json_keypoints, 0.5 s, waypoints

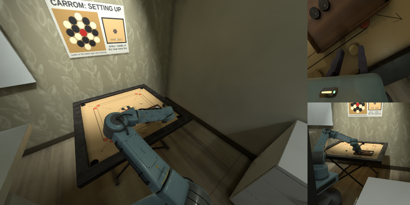R 575 -131 545, 59 -10 -80, -16 -99 0, 37. Base. Camera 22 152 1127, 77 -30 -56, -36 -93 0
{"arm": {"points": [503.6, -119.7, 640.5, 579.4, -103.4, 544.6, 570.1, -159.3, 544.5]}, "base": [0.0, 0.0, 0.000]}

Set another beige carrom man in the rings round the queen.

{"arm": {"points": [504.5, -117.8, 614.1, 580.2, -101.7, 518.1, 570.8, -157.6, 518.1]}, "base": [0.0, 0.1, 0.000]}
